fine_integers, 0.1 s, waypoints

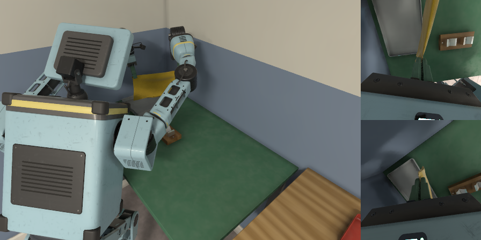R 667 -310 244, 15 -6 -99, -88 -47 -10, 2. L 542 -81 243, 2 -17 -99, -88 -46 6, 2. Base. Camera -507 -464 749, 80 10 -59, 14 -99 2
66736,-31045,24422,-26630,16095,-2484,230,54221,-8113,24345,25750,-15460,1583,231,0,0,0

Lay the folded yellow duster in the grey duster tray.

70431,-30153,21783,-27846,12759,-3498,0,53258,-10737,21697,26820,-12236,2662,0,8,10,-4
